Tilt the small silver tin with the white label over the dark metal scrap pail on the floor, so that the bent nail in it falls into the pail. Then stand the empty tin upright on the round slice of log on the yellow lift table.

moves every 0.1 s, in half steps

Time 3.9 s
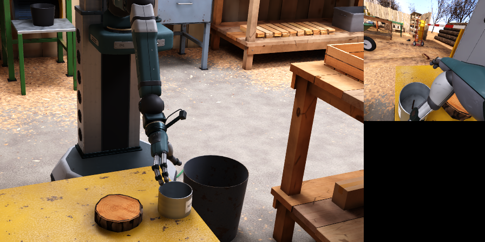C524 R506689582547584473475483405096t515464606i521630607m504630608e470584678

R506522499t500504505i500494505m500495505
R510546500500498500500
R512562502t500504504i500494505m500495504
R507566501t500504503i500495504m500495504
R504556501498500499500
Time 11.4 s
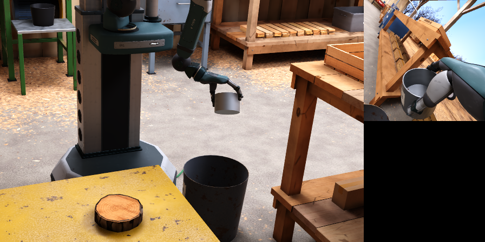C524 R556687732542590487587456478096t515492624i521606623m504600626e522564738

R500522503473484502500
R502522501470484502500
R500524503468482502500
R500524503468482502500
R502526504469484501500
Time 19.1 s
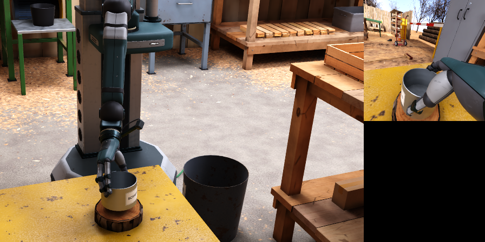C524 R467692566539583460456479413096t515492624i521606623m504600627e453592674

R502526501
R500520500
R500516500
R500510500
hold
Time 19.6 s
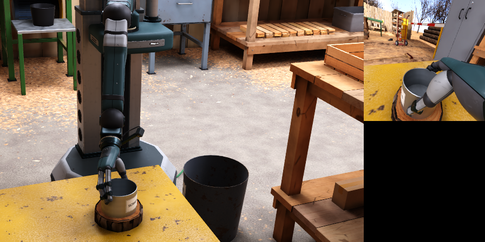C524 R468697566539583460457478412096t515492624i521606623m504600627e453597673

hold
Rt500510502i500494502m501494500
Rt500499500i500499500m500499500
Rt500498500i500502499m500502500
Rt500496499i500504497m500504499
Rt500493497i500511493m500512495
Rt500482490i500519486m500525484
Rt501474481i500519486m500523484
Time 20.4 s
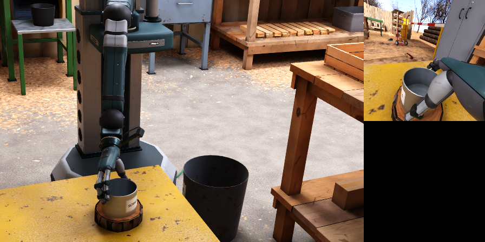C524 R468697566539583461457478412096t515477618i521621613m504618618e453597673

Rt499482486m500514489
Rt499492492i500505496m501508494
Rt499499498
R500490500t501500499
R500470500m500501499
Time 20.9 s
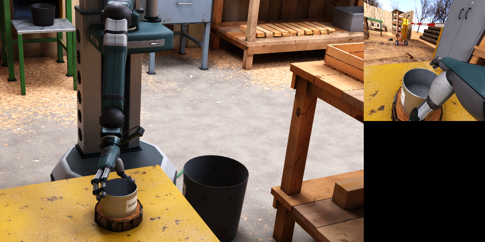C524 R468695566539583460457478412096t515464606i521630607m504630609e453596673

R499444502
R499424502
R498412512
R498410532502500501500
R496420550
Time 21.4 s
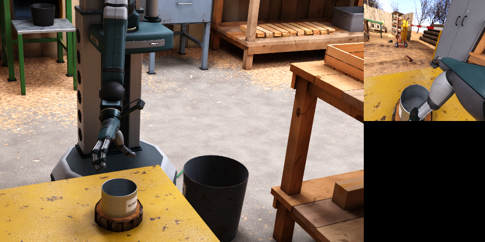C524 R467674571538583460457478412096t515463606i521630607m504630608e452576677

R493438566
R494456565
R497472549
R500486528
R501496511
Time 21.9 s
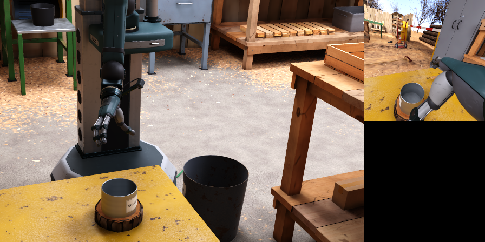C524 R465664584538584460457478412096t515463606i521630607m504630608e452559684

R502500504
hold
hold
hold
hold
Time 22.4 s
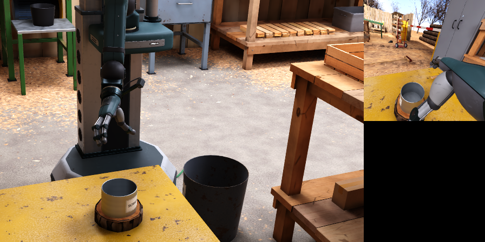C524 R466665584538584461457478412096t515463606i521630607m504630608e452559684

hold
hold
hold
hold
hold
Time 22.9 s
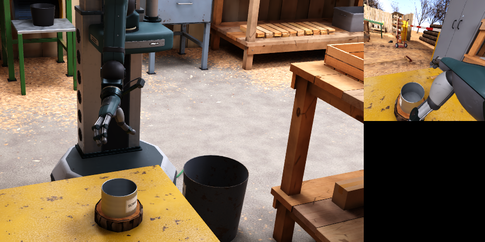C524 R466665584538584461457478412096t515463606i521630607m504630608e452559684

done
